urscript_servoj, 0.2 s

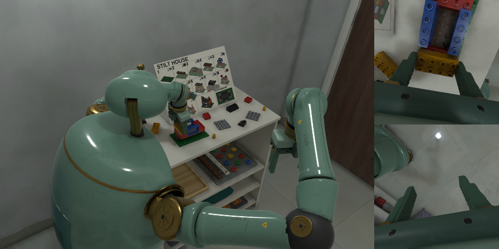R joints 155 57 -101 104 -115 145 -68, 460 -301 318, 0 0 -100, 87 -49 0, 73. L joints 89 56 -65 127 127 -137 113, 487 264 78, 14 13 -98, -5 -99 -14, 63. Torso joints 145. Base. Camera -118 -631 926, 46 64 -61, 82 -57 2
servoj([2.7135, 0.9955, -1.7578, 1.8103, -2.0118, 2.5263, -1.1830]) # right
rq_move(86) # right
servoj([1.5580, 0.9799, -1.1262, 2.2184, 2.2197, -2.3903, 1.9790]) # left
rq_move(110) # left
set_torso([0.145])
set_base([0.000, 0.000, 0.0000])

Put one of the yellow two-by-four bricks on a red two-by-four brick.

servoj([1.5558, 0.9747, -1.1240, 2.2053, 2.2137, -2.3896, 1.9694]) # left
rq_move(133) # left
set_base([0.000, 0.000, -0.0001])
